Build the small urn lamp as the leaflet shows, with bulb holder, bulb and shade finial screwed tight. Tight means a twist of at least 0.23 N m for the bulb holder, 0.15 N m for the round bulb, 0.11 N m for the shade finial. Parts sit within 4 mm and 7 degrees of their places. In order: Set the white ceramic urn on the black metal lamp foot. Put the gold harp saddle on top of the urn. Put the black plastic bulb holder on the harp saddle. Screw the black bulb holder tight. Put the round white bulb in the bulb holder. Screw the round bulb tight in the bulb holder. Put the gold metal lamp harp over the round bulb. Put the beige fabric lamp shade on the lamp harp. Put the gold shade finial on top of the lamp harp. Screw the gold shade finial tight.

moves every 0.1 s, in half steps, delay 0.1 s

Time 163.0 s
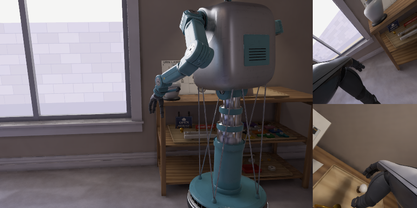C513 R658540757501600500516500599072t515503624i524590625m507590625e697469679 L496586576500600500548500412096t515512623i521394624m504394625e540505500

R587568561500494502500e480514519
R578572555500494500500
R565568548502494500500
R542560531
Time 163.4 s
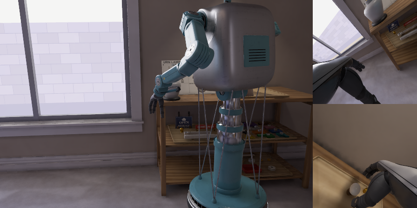C513 R675555769500600499511501599072t515503624i524590625m507590625e692473683 L496586576500600500548500412096t515512623i521394624m504394625e540505500

R518546516
R503528508
R501514504
hold
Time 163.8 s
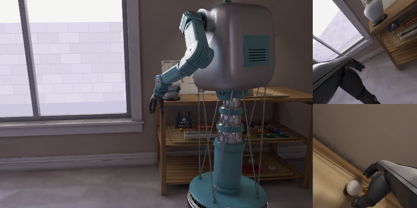C513 R678562771500600500511500599072t515503624i524590625m507590625e688477685 L496586576500600500548500412096t515512623i521394624m504394625e540505500

hold
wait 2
R498500500
R496500501
hold
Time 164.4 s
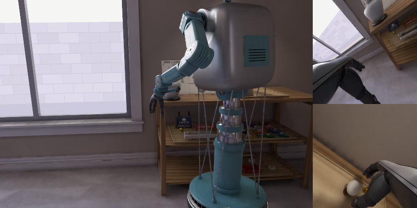C513 R678562771500600500511500599072t515503624i524590625m507590625e688477686 L496586576500600500548500412096t515512623i521394624m504394625e540505500

hold
hold
R498508500
R496516502
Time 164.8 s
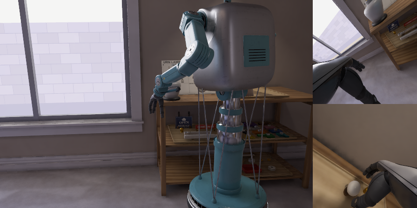C513 R677562771500600500511500599072t515503624i524590625m507590625e687477686 L496586576500600500548500412096t515512623i521394624m504394625e540505500

R494528503
R494536503
R494540503
R498536502
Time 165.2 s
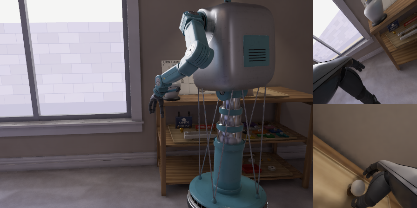C513 R676569772500600500511500599072t515503624i524590625m507590625e683482688 L496586576500600500548500412096t515512623i521394624m504394625e540505500

R500526502
R502514500
R500504500
R500502500
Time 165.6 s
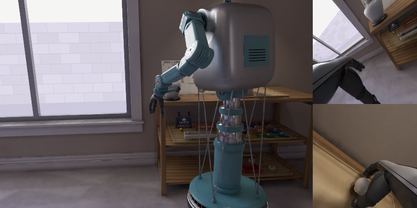C513 R676573772500600500511500599072t515503624i524590625m507590625e681484688 L496586576500600500548500412096t515512623i521394624m504394625e540505500

hold
Rt500503500i500497500m500497500
Rt500506500i500494500m500495500
Rm500495500
Rt500505500i500494500m500495500
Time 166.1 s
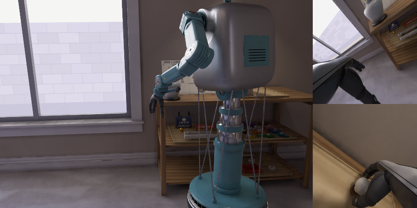C513 R676573772500600500511500599062t515508624i524585625m507586625e681484688 L496586576500600500548500412096t515512623i521394624m504394625e540505500

Rt500505500i500495500m500495500
Ri500495500m500495500
Rt500504500i500495500m500495500
Rt500504500i500495500m500495500
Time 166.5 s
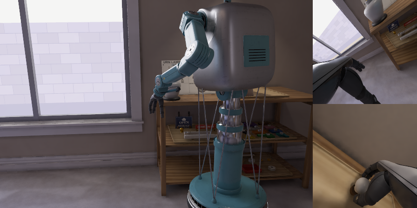C513 R676573772500600500511500599052t515513624i524579625m507580625e681484688 L496586576500600500548500412096t515512623i521394624m504394625e540505500

Rt500504500i500495500m500496500
Rt500504500i500495500m500496500
Rt500504500i500495500m500496500
Rt500504500i500495500m500496500
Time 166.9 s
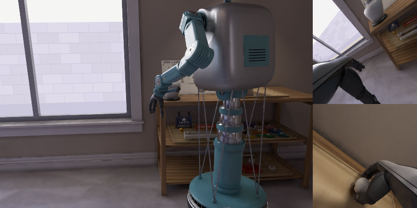C513 R676573772500600500511500599041t515517624i524572625m507574625e681484688 L496586576500600500548500412096t515512623i521394624m504394625e540505500

Rt500504500i500495500m500496500
Rt500499500i501500500m500496500
Rt500499500i500501500m500496500
Rt500504500i500498500m499500500
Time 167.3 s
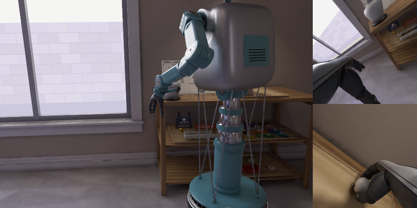C513 R676573772500600500511500599039t515517625i524571625m507570625e681484688 L496586576500600500548500412096t515512623i521394624m504394625e540505500

Rt500510498i499496499m500499499
Ri499495499
Rt500506499i499497499
Rt501506499i500496499m500497499
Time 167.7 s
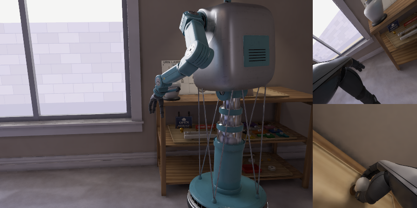C513 R676573772500600500511500599035t515520624i524570625m507571625e681484688 L496586576500600500548500412096t515512623i521394624m504394625e540505500

R500496500
R500490500t501507499
R500480500
R500470500i499496499m500497499
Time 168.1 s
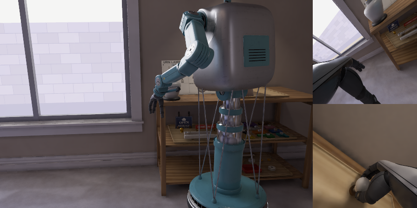C513 R676571772500600500511500599035t515520624i524569625m507571625e682483688 L496586576500600500548500412096t515512623i521394624m504394625e540505500

R500458500t501508499e520466495
R500446498
R498444498
R500452500i499495500m500496500
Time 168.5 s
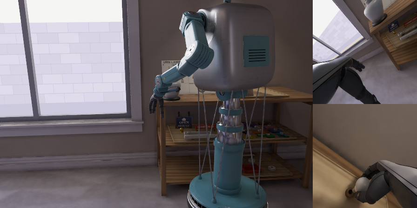C513 R676561772500600500511500599035t515521624i524569625m507571624e687476686 L496586576500600500548500412096t515512623i521394624m504394625e540505500

R500470500
hold
R500498500t500509499i500495499
hold
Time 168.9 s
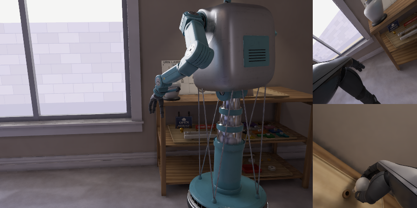C513 R676557772500600500511500599035t515520624i524569626m507571625e689474685 L496586576500600500548500412096t515512623i521394624m504394625e540505500

hold
R491480495t501510498m500496498
R480460488500496500500
R454444474500482500500
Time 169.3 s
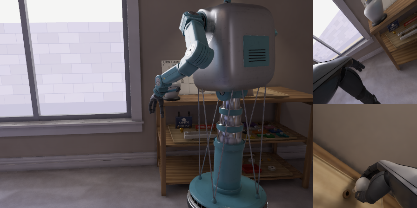C513 R674553771500600500510500600034t515521624i524569626m507571625e691473684 L496586576500600500548500412096t515512623i521394624m504394625e540505500

R428440459500464500500
R409438447500450500500
R398442441500442500500e525480479
R393450439498438500500
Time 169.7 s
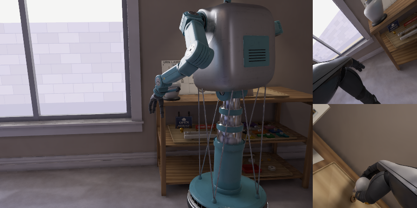C513 R656540761500600501478499597034t515521624i524569626m507571625e698468678 L496586576500600500548500412096t515512623i521394624m504394625e540505500

R391456439498438500500
R391460435498438500500
R389462434498436502500
R389462434498436502500
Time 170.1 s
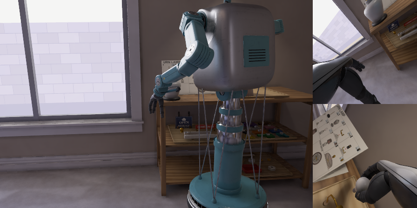C513 R634531748501600501437500578034t515521624i524569626m507571625e698466678 L496586576500600500548500412096t515512623i521394624m504394625e540505500

R389464436498438500500e471484526
R389466436498438500500e462480531
R389466436498438500500
R389468434498438500500i499494498
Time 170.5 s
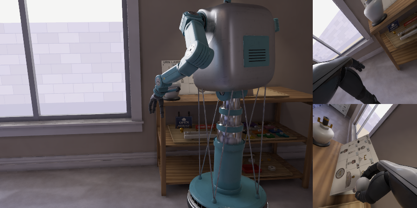C513 R611524734501600501410500543034t515521624i524569626m507571625e690463684 L496586576500600500548500412096t515512623i521394624m504394625e540505500

R387474434498438500500
R387478436498438502500
R389480436498440502500e416492539
R386482432500440500500e404490537
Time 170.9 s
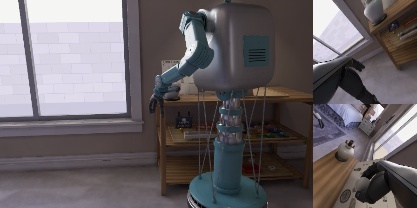C513 R587519720500600500400500499034t515521624i524569625m507570624e675462693 L496586576500600500548500412096t515512623i521394624m504394625e540505500

R384482430500438500500e391496534
R384488430500438500500e383506527
R384490432500440502500e375510518
R384490432500440502500e366510505
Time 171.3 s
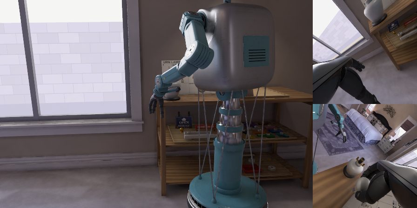C513 R562516706500600500410500456034t515521624i524569625m507570624e650462699 L496586576500600500548500412096t515512623i521394624m504394625e540505500

R386494432500440500500e356512492
R387496436500440500500e348514475
R391504437500442500500e343516458
R393510439500452502500e351516441
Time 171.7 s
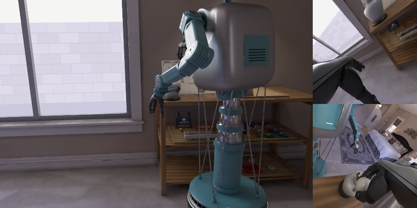C513 R539515692500600500438500422034t515521624i524569625m507570624e619465694 L496586576500600500548500412096t515512623i521394624m504394625e540505500

R404520442500466502500t502509499i499495499
R434524458502482502500
R467526478
R487518494
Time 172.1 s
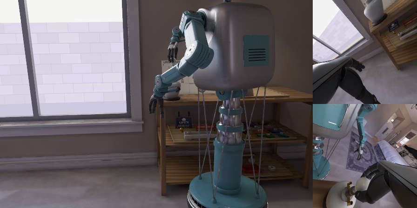C513 R524520683500600500452500413034t516521624i524569625m507570624e599469683 L496586576500600500548500412096t515512623i521394624m504394625e540505500

R494510499500502500500
R496504501
R498502500
hold
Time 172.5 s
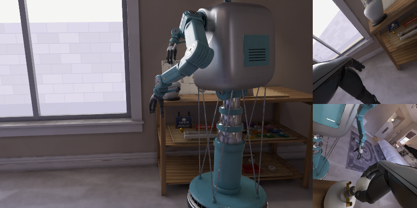C513 R523521683500600500451500413034t516521624i524569625m507570624e598469682 L496586576500600500548500412096t515512623i521394624m504394625e540505500

R500500500
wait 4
R502498500
hold
hold
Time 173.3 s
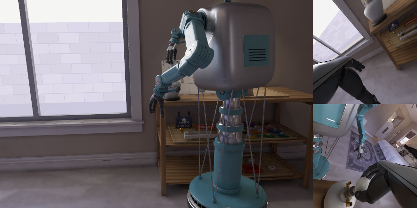C513 R524521683500600500451500413034t516521624i524569625m507570624e599469683 L496586576500600500548500412096t515512623i521394624m504394625e540505500

hold
R496496499
R494492497
Rt500509498
R498500498
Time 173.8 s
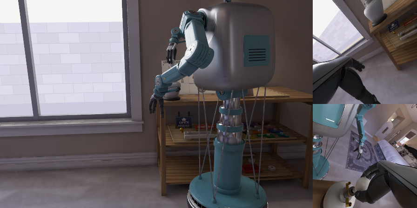C513 R523520682500600500451500413034t516521624i524569625m507570624e598469682 L496586576500600500548500412096t515512623i521394624m504394625e540505500

hold
R500502498
hold
hold
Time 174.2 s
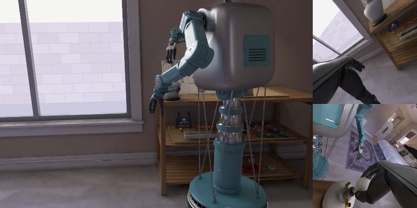C513 R523520682500600500451500413034t515521624i524569625m507570624e598469682 L496586576500600500548500412096t515512623i521394624m504394625e540505500

hold
R500504502498500500500
R501508504494500503500
R500510502492500503500
R502512502494500503500
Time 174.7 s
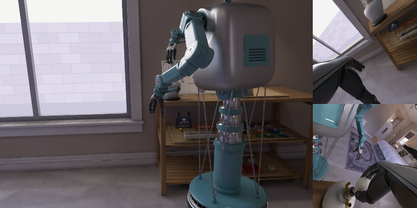C513 R523521682499600498451497413034t515521624i524569625m507570624e598471682 L496586576500600500548500412096t515512623i521394624m504394625e540505500

R502512500496498502500
R500510502
R500508500
R500506500
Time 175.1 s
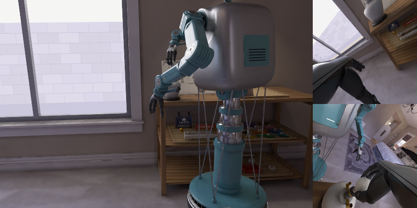C513 R523524683497600495452494413034t515521624i524569625m507570624e598472682 L496586576500600500548500412096t515512623i521394624m504394625e540505500

hold
hold
hold
R500502500502500498500
R500504500506500497500
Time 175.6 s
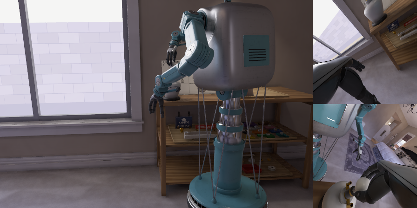C513 R523524683497600495452495413034t515521624i524569625m507570624e597473681 L496586576500600500548500412096t515512623i521394624m504394625e540505500

R498506502507500495500
R499506504505504495500
R498502500504520498500
R500498500502542500500t500507499i499495499m500496499e554486543
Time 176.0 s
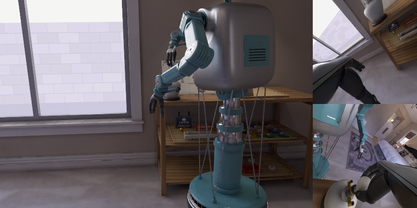C513 R523526683501600499449500414028t516525623i524566625m507569624e598472682 L496586576500600500548500412096t515512623i521394624m504394625e540505500

R502498502502570500500m500496500e578472555
R500498500500590502500t499504500m500495500e581454550
R499498496498592502500t499504500i500498500e561434533
R499498496498584502500i500498500m499495499e529416508
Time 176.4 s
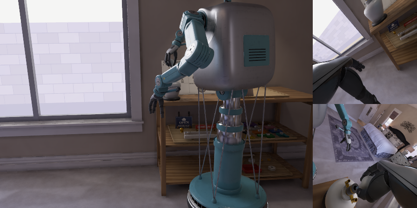C513 R523525683501600501413501451022t515528623i523562624m507567625e613463691 L496586576500600500548500412096t515512623i521394624m504394625e540505500

R498500498500576502500t500506499i500497500e500404486
R498500498500566502500t500507499m500494499e482400466
R500502498498558500500e463404448
R500498500498556500500t500507499i500497500e454414437
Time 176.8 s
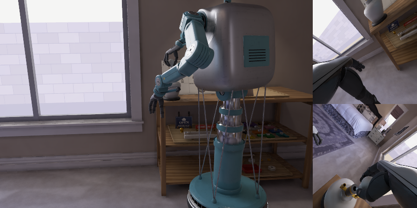C513 R522526683500600501400500501020t515528624i523561624m506566625e609443685 L496586576500600500548500412096t515512623i521394624m504394625e540505500

R500500500500556500500t500508498m500493498e458440443
R500502500500562500500t500507499e472476467
R498502502500566500500t500506499m499494498e485508492
R496498502500572502500t500507499e489530507
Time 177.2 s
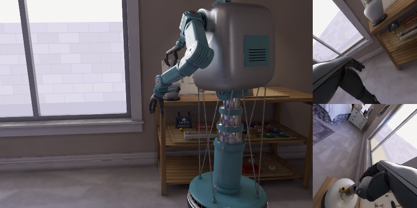C513 R523526683501600500409501542020t515528624i523559625m507565625e603436678 L496586576500600500548500412096t515512623i521394624m504394625e540505500

R496498501500584502500t500509498m499494498e479552511
R496496501500598502500m500493498e467570506
R496500501500606500500t500510497i500497499m500492497e453588494
R498502502500608500500t500509498e445600481
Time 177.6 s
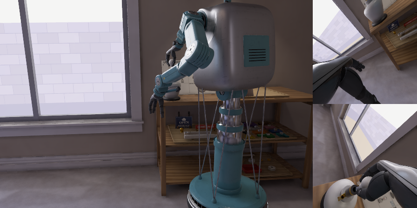C513 R522525683500600500452500588019t515528624i523559625m506565626e597449679 L496586576500600500548500412096t515512623i521394624m504394625e540505500

R500502500500606498500e441606465
R502500500500602498500e441598447
R504506498500582498500e448572444
R504506499502556498500e464536452
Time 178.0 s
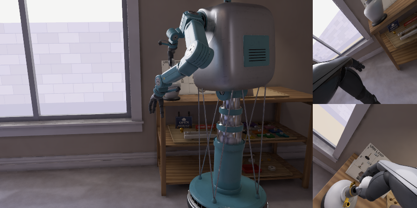C513 R522525684500600500524500597018t515528624i524558624m506565625e586468670 L496586576500600500548500412096t515512623i521394624m504394625e540505500

R502504500502528498500
hold
Rt500507499m500493498
Rt499506499i499499500
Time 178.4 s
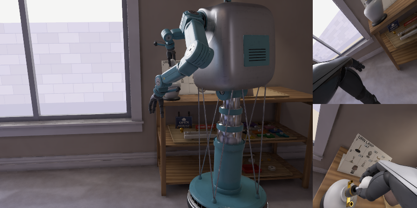C513 R522526684501600500541499591018t515528624i524558624m506565625e583470666 L496586576500600500548500412096t515512623i521394624m504394625e540505500

hold
Rm500494498
R500500500500496500500
R498500500502480500500
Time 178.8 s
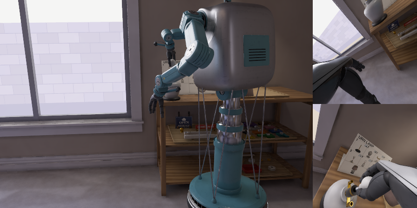C513 R522526684501600500541499591019t515528625i523559625m507565626e584470667 L496586576500600500548500412096t515512623i521394624m504394625e540505500

R498500498502460498500
R498500496503432496500e541504551
R496502497505410495500e557518563
R495502495505402495500t501508498i500498499m499493497e567530564
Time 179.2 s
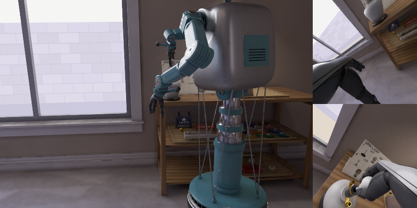C513 R521526683502600503505497600019t515528625i523559625m507565626e591471676 L496586576500600500548500412096t515512623i521394624m504394625e540505500

R497500494505400495500t501509498i500497499e570526560
R499502494503400496500t501510497m500492497e574524555
R499502496503400496500
R502502498501400496500t500509498
